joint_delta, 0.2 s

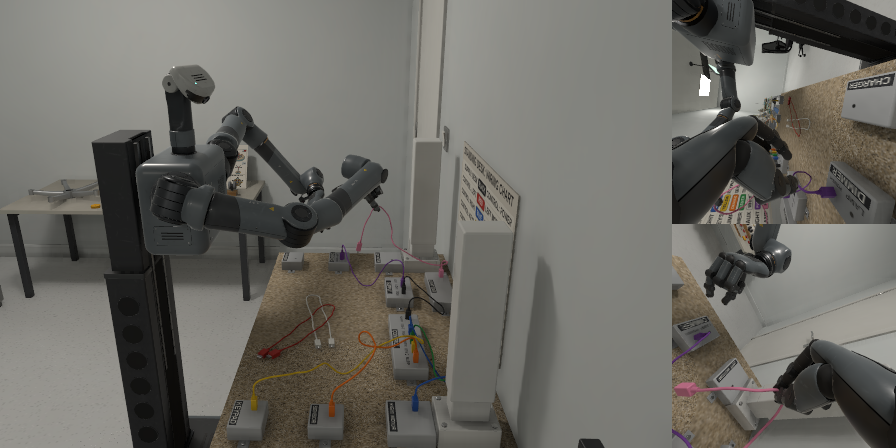R joints 73 6 -47 61 -114 51 135, 581 271 274, 47 16 -87, -6 99 14, 0, tips 16 42 124, 24 49 125, 6 45 63, -14 43 57. L joints 66 110 -118 97 0 69 -5, 402 411 152, 55 -39 -74, 40 90 -17, 11, tips 17 -27 124, 25 -66 125, 6 -44 75, -13 -40 67. Torso joints 648. Base. Camera 497 -1399 808, -3 94 -34, 100 3 0

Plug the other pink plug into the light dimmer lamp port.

R510503505503504510505501t503520492i498480491m500500500r500500500 L500500500500500500500501t500500500i500499500m500500499r500500500 B500500500
